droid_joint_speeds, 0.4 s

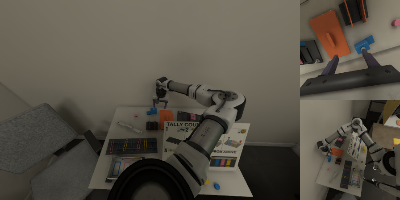R joints 51 100 -108 95 -81 72 -132, 772 -64 101, 0 0 -100, 13 99 0, 73. Torso joints 679. Base. Camera 251 2 693, 71 2 -71, 2 -100 0

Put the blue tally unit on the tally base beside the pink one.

[-0.18, -0.08, 0.00, -0.09, -0.04, 0.01, -0.47, 0.34, 0.000, 0.000, 0.000, 0.000]
